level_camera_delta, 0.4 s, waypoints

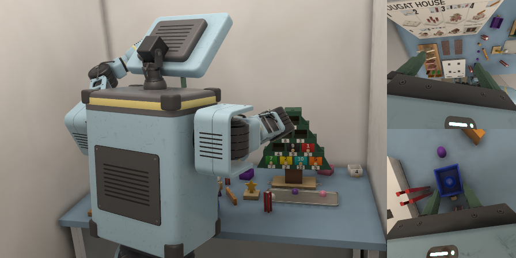R -3 734 1425, 13 92 37, 94 0 -35, 51. L -120 350 1783, 0 100 0, 83 0 -55, 110. Base. Camera 765, -2 28 96, 100 8 0

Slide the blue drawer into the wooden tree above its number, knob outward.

R500487501500500500493 L500500500 B500500500
